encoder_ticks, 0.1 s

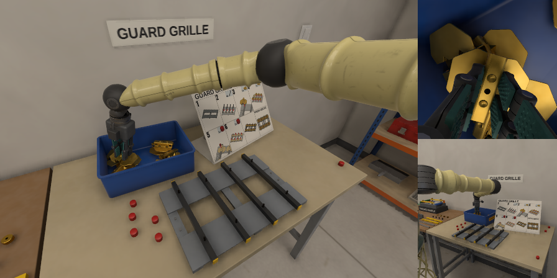R joints 75 53 89 72 84 65 -76, 892 -477 78, 18 4 -98, -98 -11 -18, 20. Torso joints 751. Base. Camera 374 -73 555, 30 -75 -58, -92 -38 1
2901,2647,3066,2870,3000,2786,1188,20,751,0,0,2048

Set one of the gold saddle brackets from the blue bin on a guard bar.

2901,2651,3083,2877,2994,2802,1189,0,751,0,0,2048
